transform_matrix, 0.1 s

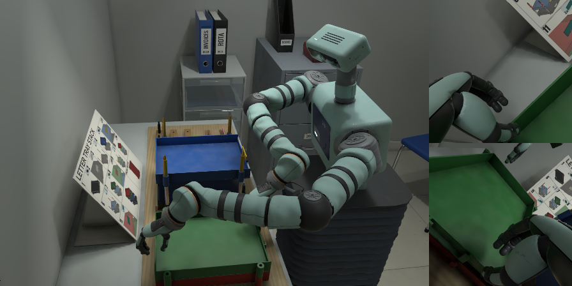R 359 234 103, 0 0 -100, 100 7 0, 28, tips 13 19 104, 17 60 105, 3 59 105. L 661 372 116, 0 -1 -100, -100 -6 0, 28, tips 13 -19 104, 18 -60 105, 4 -59 105. Base. Camera 564 1072 888, -7 -85 -53, -100 6 3
right matrix: -0.066 0.998 0.002 0.359 0.998 0.066 -0.001 0.234 -0.001 0.002 -1.000 0.103; gripper: 0.028; thumb: 0.013 0.019 0.104; index: 0.017 0.060 0.105; middle: 0.003 0.059 0.105
left matrix: 0.064 -0.998 0.001 0.661 -0.998 -0.064 -0.005 0.372 0.005 0.000 -1.000 0.116; gripper: 0.028; thumb: 0.013 -0.019 0.104; index: 0.018 -0.060 0.105; middle: 0.004 -0.059 0.105
base: 0.000 0.000 0.000

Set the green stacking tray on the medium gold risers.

right matrix: -0.066 0.998 0.001 0.359 0.998 0.066 -0.001 0.234 -0.001 0.001 -1.000 0.097
left matrix: 0.064 -0.998 0.001 0.661 -0.998 -0.064 -0.003 0.371 0.003 -0.001 -1.000 0.110
